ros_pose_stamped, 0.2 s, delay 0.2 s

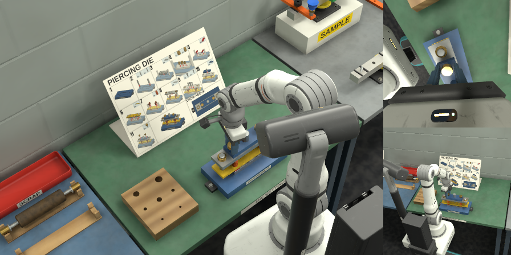R 373 13 150, 0 0 -100, 98 -20 0, 33. Base. Camera -519 674 1556, 56 -33 -76, -55 -83 -5
pose: {position: {x: 0.3729, y: 0.0134, z: 0.1496}, orientation: {x: -0.774, y: -0.633, z: -0.001, w: 0.002}}
gripper: {position: 0.0329}
base: {forward: 0.0000, left: 0.0000, turn_left: 0.000}

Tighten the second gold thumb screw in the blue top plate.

pose: {position: {x: 0.3728, y: 0.0134, z: 0.1495}, orientation: {x: -0.767, y: -0.641, z: -0.004, w: -0.002}}
gripper: {position: 0.0195}
base: {forward: -0.0001, left: 0.0000, turn_left: 0.000}
